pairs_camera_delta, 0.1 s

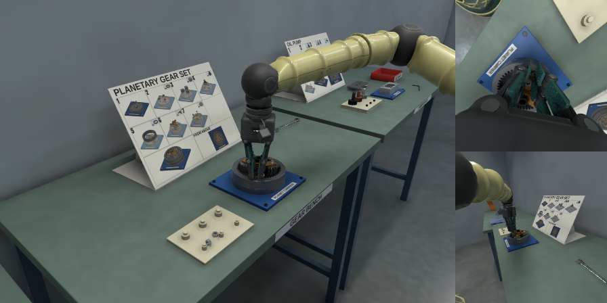R 76 44 922, 0 90 44, -98 -7 16, 12. Base. Camera 530, 0 -90 -44

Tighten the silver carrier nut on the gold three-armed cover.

position x=-8 y=-2 z=+3 rotation rx=+0.5 ry=+22.9 rz=+11.2 grip=-12 | base forward=+0 left=+0 turn_left=+0.0
